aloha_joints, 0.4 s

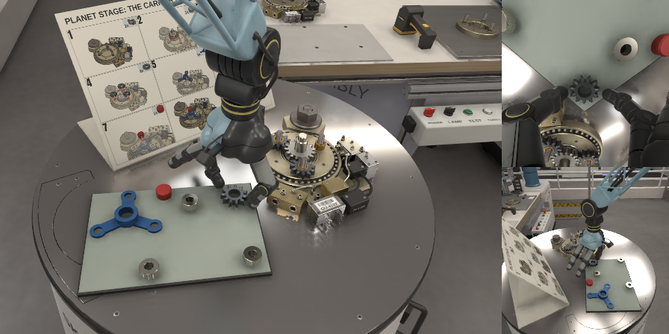R joints -26 39 20 103 -19 41 -83, 560 441 34, 0 1 -100, -77 64 1, 55, tips 0 -40 176, 30 125 157, 0 38 178, -30 125 156. Torso joints 625. Base. Camera 508 -99 584, 10 73 -67, 99 -8 7
[-0.454, 0.677, 0.356, 1.799, -0.329, 0.714, -1.457, 0.36, 0.000, -0.040, 0.176, 0.030, 0.125, 0.157, 0.000, 0.038, 0.178, -0.030, 0.125, 0.156, 0.625, 0.000, 0.000, 0.000]

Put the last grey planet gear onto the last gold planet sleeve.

[-0.453, 0.678, 0.356, 1.800, -0.328, 0.713, -1.458, 0.26, 0.000, -0.032, 0.176, 0.030, 0.124, 0.157, 0.000, 0.029, 0.178, -0.030, 0.125, 0.156, 0.624, 0.000, 0.000, 0.000]
